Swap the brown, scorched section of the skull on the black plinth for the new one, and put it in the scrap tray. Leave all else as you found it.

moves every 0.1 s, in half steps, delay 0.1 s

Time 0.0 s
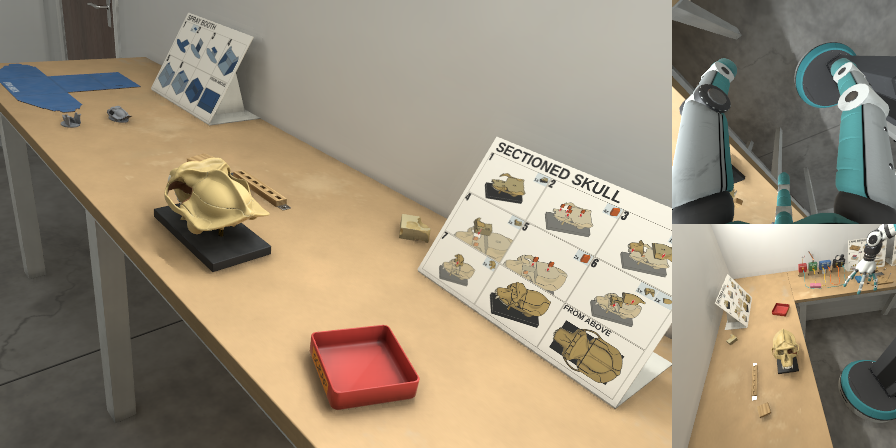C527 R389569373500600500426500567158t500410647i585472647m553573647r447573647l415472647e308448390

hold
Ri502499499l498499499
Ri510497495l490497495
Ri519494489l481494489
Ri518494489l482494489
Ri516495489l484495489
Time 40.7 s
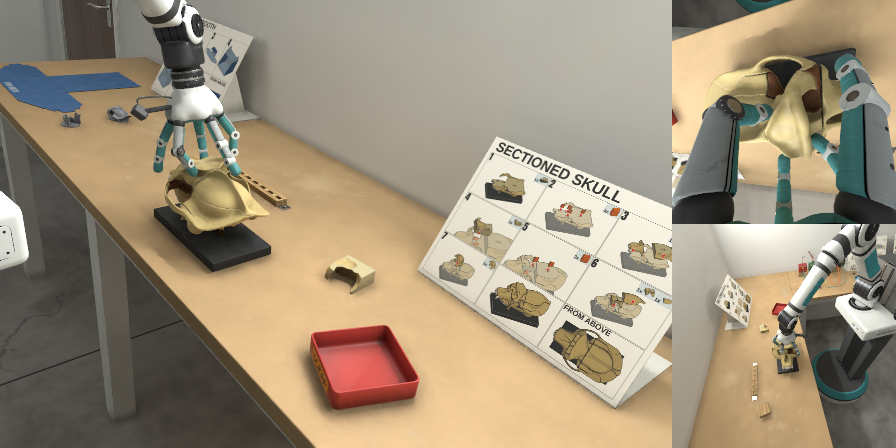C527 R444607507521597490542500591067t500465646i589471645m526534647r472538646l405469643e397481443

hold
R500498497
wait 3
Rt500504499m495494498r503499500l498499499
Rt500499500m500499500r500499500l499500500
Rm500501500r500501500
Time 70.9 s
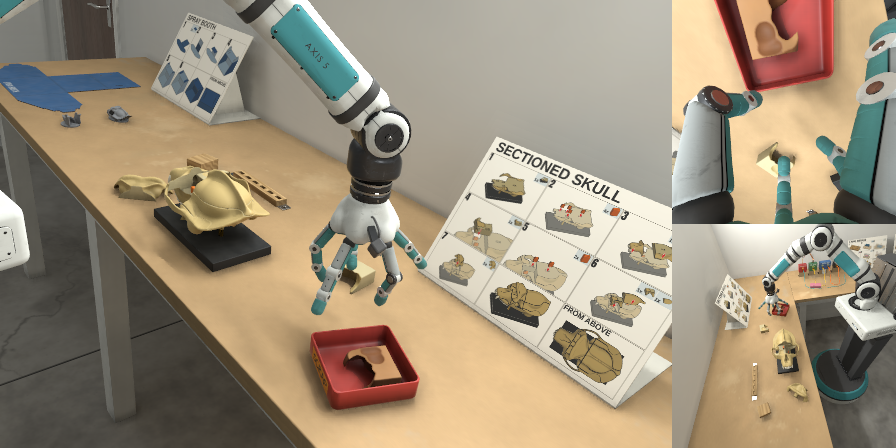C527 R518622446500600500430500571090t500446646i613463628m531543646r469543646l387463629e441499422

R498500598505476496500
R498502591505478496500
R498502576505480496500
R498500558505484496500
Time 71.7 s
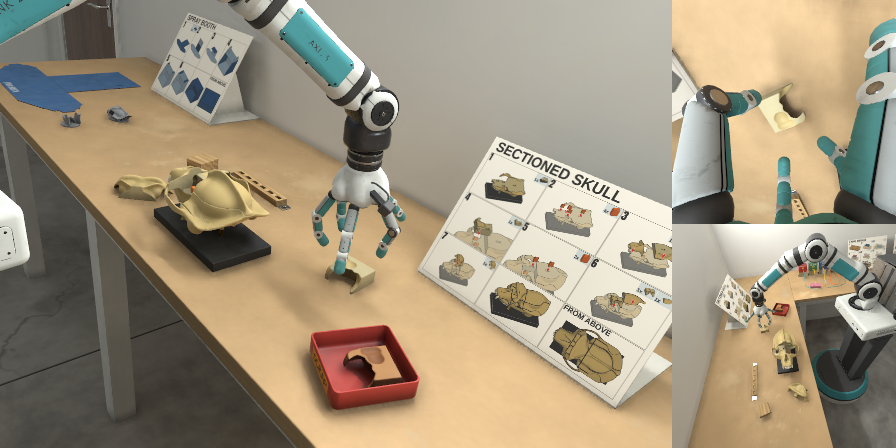C527 R519623475502600504415500553091t500446646i613463628m532543646r469543646l387463629e441505433

hold
R499498498
hold
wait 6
R494504499504500502500t500503500m498498500r502497500
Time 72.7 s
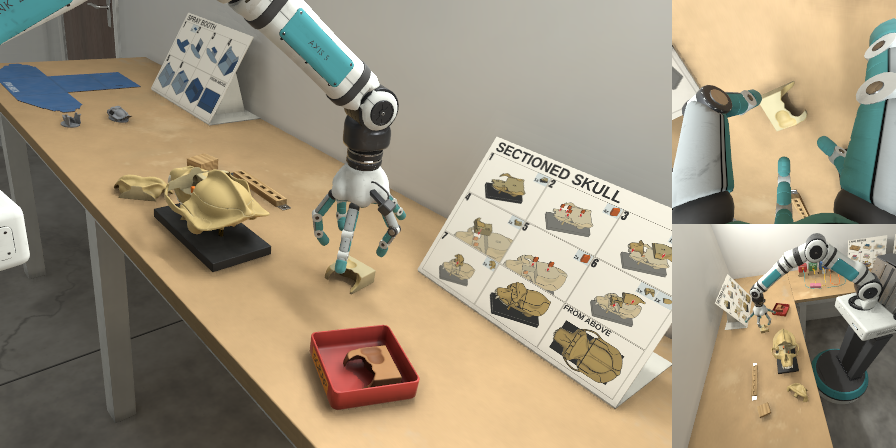C527 R519623476503600505415500552091t500446646i613463628m532543646r469543646l387463629e441505433

R489512498509500506500t500507500m496495500r504495500
R480522497516500508500t500510500m494492500r506492500
R474528499521500512500t500511500m493491500r506491500
R472530499522500513500t500511500m493491500r507491500
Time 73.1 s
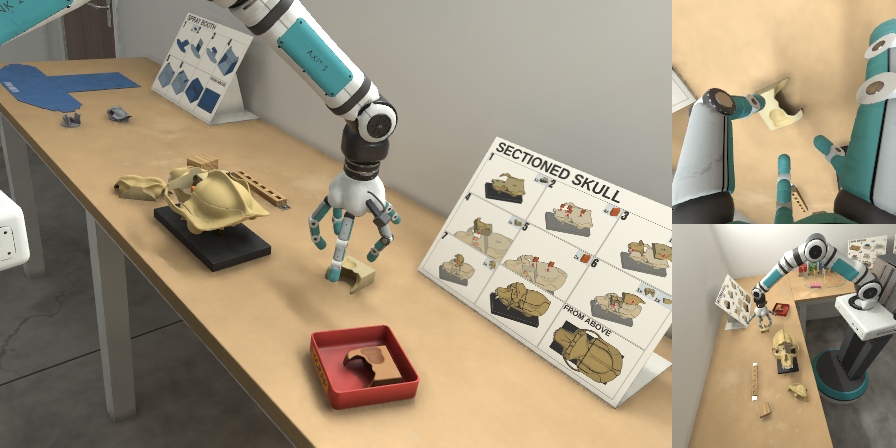C527 R515627476497599515415489552073t500456646i613463628m527536646r474536646l387463629e442505431

R472532499522500513500t500511500m493491500r506491500
R479532498517500510500t500511500m493491500r506491500
R487532499512500506500t500511500m493491500r506491500
R493528500t500510500m494491500r506491500
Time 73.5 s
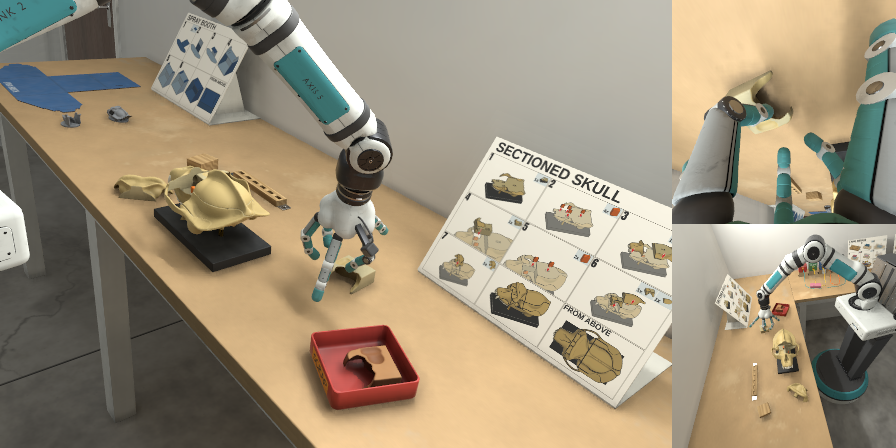C527 R511633477490596527416477550050t500468646i613463628m520527646r480527646l387463629e445507429

R497522500t500504499i499501502m498497499r502497499l501500501
R500516500t500500501i500500501m500499500r501500500l499500500
R499514498t500502500m499498500r501499500
Rt500503499m498498499r502498499l501500500
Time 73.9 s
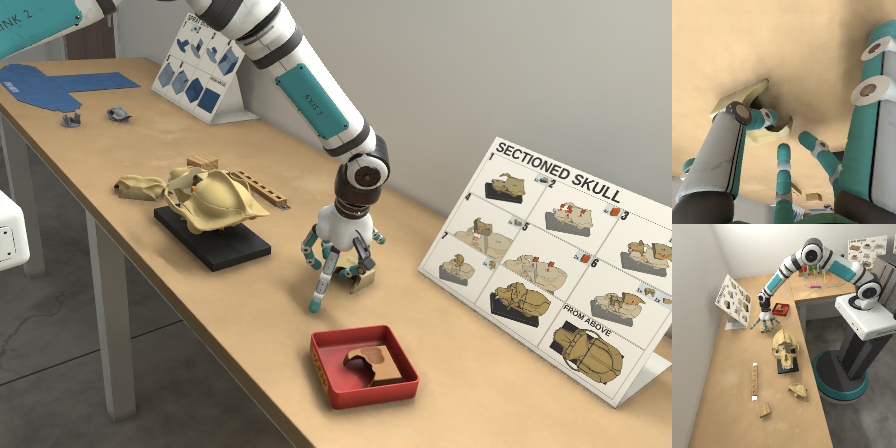C527 R510639477489595528416476549038t500474647i612463629m516522646r484522646l387463629e447511429

R498500501t500510495i496501503m494493496r505492496l503501503
R498500501t500515492i494502505m491489494r508488494l505501504
Rt500514493m493489494r508489494l506502505
Rt500508497i494502505m495493497r505493497l507502505
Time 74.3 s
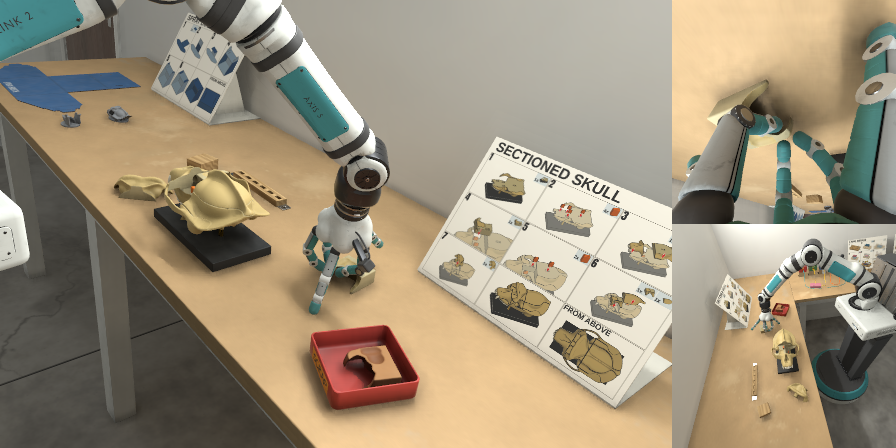C527 R510639477489595528416476549013t500487640i611464630m509513642r490513642l393465634e447511430

Rt500501500i494502505m499498500r502498500l506502505
Rt500495503i494502505m503503503r497503503l506502504
Rt500494503i494502505m504505503r496504503l506502504
Rt500495503i494502505r496504503l502501501
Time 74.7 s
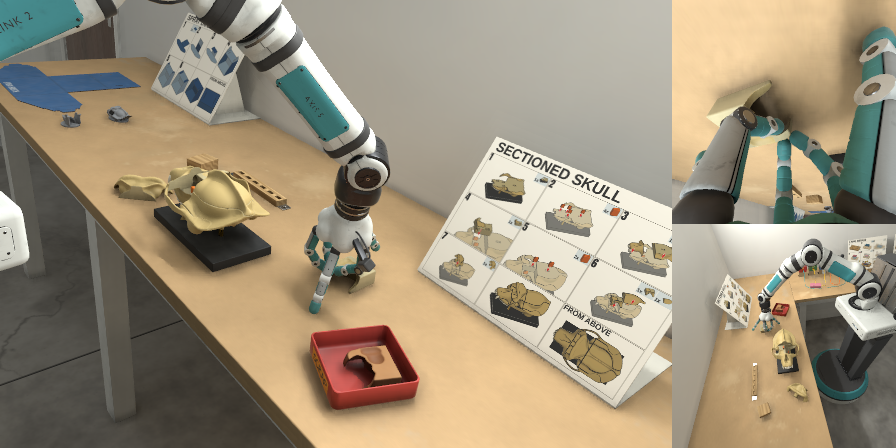C527 R510639477489595528416476549015t500485642i609465632m509513643r490513643l400467639e447511430

Rt500492504i504498497m504505503r496505503l489497492
Rt500496503m502502502r499502502l486495488
R497502500504500499500t500501502m499499502r502498501l488496490
R496502498
